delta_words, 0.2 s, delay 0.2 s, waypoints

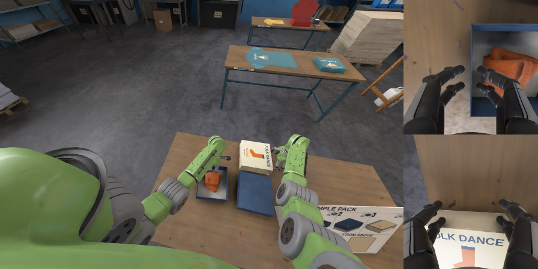R 480 800 405, 3 99 14, -18 14 -97, 105, tips 19 -60 147, 18 60 147, -18 60 147, -18 -60 147. L 74 812 368, 0 100 -1, -13 -1 -99, 23, tips 18 19 146, 18 -20 147, -18 -20 147, -18 20 146. Base. Camera 857, 0 79 61, 100 0 0

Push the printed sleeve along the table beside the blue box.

R right 0 close 1t500501500i500500500m500500500r500500500 L up 25 open 1t500501500i500499500m500499500r500501500 B500500500
